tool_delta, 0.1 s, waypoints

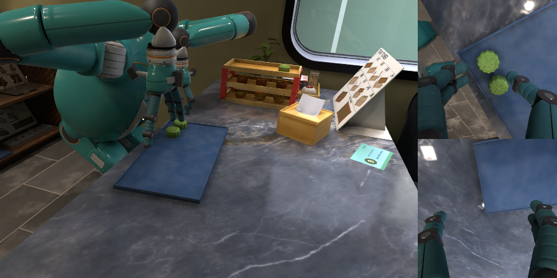R -91 285 606, 0 100 0, 31 0 95, 126, tips 0 -75 146, 12 74 147, -12 74 147. L -90 385 986, 0 100 0, 74 0 -67, 60, tips 0 39 145, 12 -38 146, -12 -38 146. Base. Camera 472, 2 46 89, 100 -4 0

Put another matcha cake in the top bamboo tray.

R499499500 L500500510500500500501t500500500i500500500m500501500 B500499500
